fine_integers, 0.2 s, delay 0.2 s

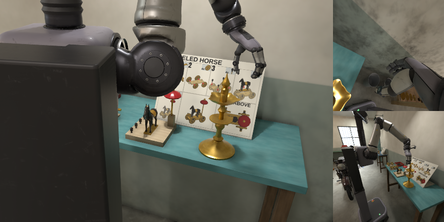R 334 -391 334, 1 0 -100, -65 -76 -1, 53, tips 13 7 104, 17 72 105, 4 72 105, -11 73 102. Base. Camera -428 -206 566, 90 4 -44, 7 -100 4
33373,-39137,33405,-29427,10863,-156,5257,1283,677,10434,1739,7178,10512,353,7211,10523,-1094,7277,10181,0,0,0

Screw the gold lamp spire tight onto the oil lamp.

31615,-39621,33601,-29488,10897,-18,5286,1288,696,10423,1734,7185,10513,358,7272,10503,-1085,7195,10257,6,7,-2
